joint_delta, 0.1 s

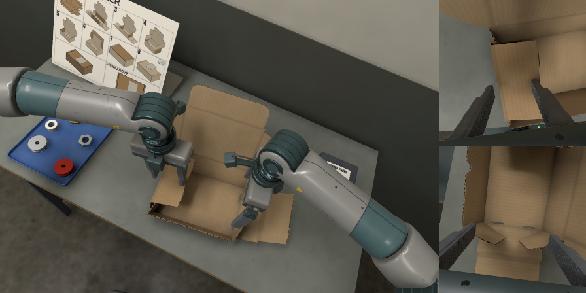R joints 84 53 -82 116 -90 91 -23, 538 -262 116, 0 7 -100, 100 -8 0, 126. L joints 89 12 -89 99 -90 85 -98, 552 -60 107, -1 -10 -100, -8 -99 10, 64. Torso joints 658. Camera 266 -156 806, 51 -2 -86, 20 -97 14

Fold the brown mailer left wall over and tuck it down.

R508507488498489530491500 L500498497498500502499499
